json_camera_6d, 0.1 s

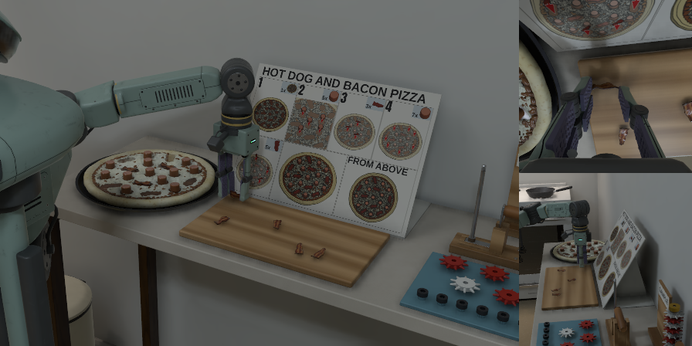R -51 35 1549, -3 91 40, 82 25 -51, 34. Camera 711, 3 -91 -41
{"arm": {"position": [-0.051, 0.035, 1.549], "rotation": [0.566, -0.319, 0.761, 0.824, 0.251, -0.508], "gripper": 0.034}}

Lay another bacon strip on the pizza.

{"arm": {"position": [-0.050, 0.030, 1.546], "rotation": [0.461, -0.347, 0.817, 0.887, 0.210, -0.412], "gripper": 0.031}}
